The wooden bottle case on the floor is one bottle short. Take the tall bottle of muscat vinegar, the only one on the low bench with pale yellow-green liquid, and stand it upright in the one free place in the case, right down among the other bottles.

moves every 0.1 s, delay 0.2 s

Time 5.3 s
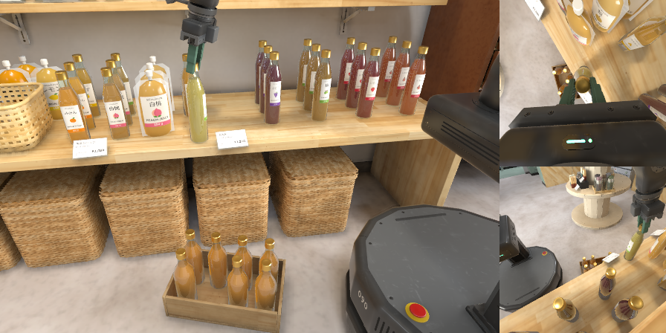C531 R461560468475597506525500597027e547455429

hold
hold
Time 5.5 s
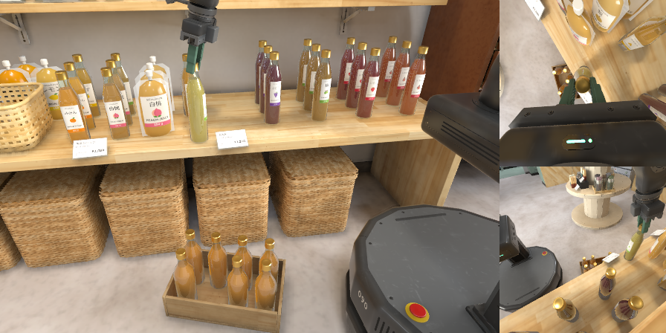C531 R461560468475597506526500597027e547455429

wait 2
R500491500
R500482500
R500470500
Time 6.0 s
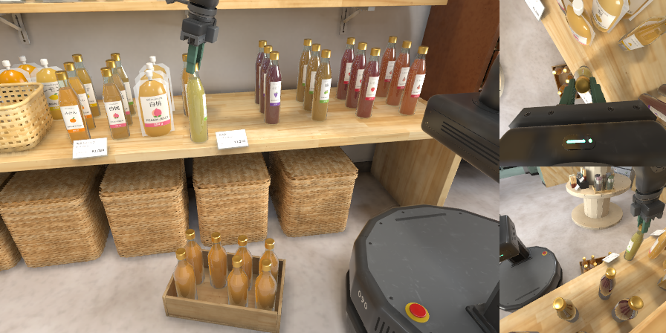C531 R462560468475597506526500597026e547455429

R501465500
R501469500
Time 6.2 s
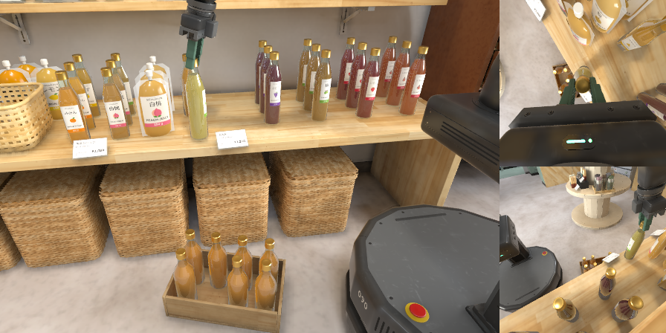C531 R461556468476597506526500597026e548454429

R501478499
R501488499
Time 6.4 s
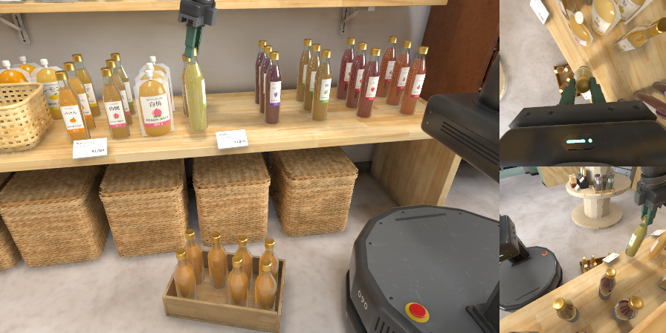C531 R461548469476597506526500597026e550451428

hold
hold
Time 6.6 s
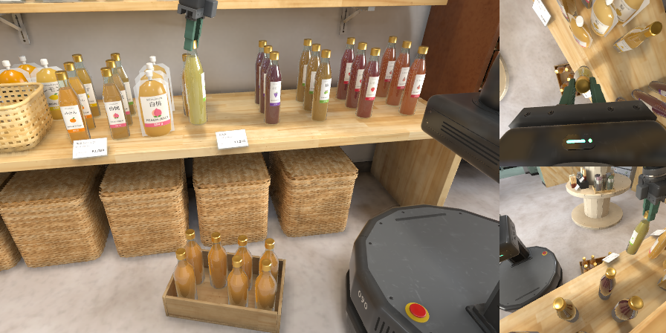C531 R462545468476597506526500597026e552449428

R502498491
R504498480500499501500
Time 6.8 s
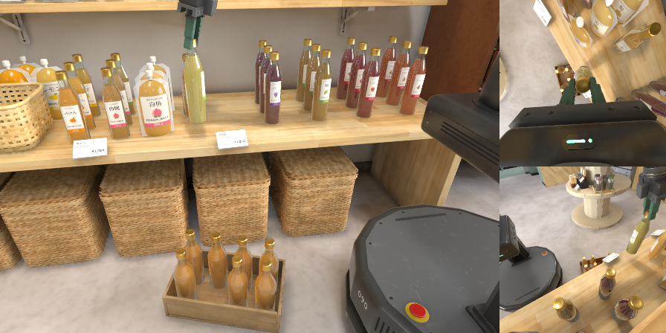C531 R462545468475597506526500597026e552449428

R506497467500497500500
R507497458500496500500
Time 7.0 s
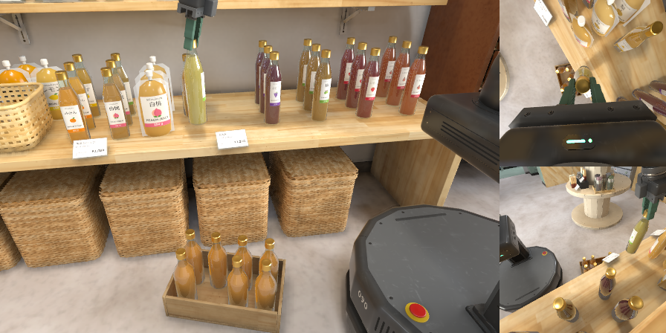C531 R462545466475597506525500597026e552449427

R508500452500495500500
R508502450500493500500
